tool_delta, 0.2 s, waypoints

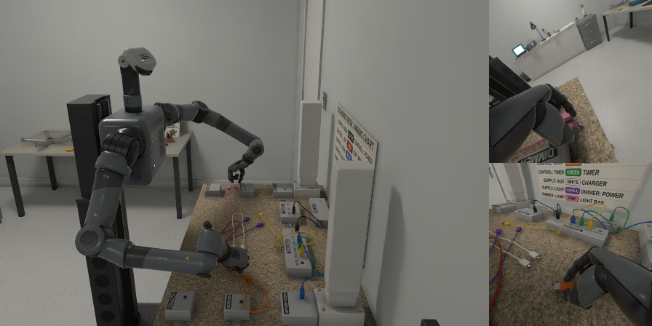R -44 781 1142, -19 85 49, 97 10 20, 3, tips 16 32 124, 24 58 125, 6 45 63, -13 42 57. L -49 772 1883, -1 99 13, 100 0 9, 9, tips 17 -29 123, 25 -64 125, 6 -44 75, -13 -40 66. Base. Camera 808, 0 34 94, 100 0 0

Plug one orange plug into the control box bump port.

R500500499500500500497t503510498i499491497m500500500r500501500 L500500500500500500501t500500500i501500499m500500500r500500500 B500500500
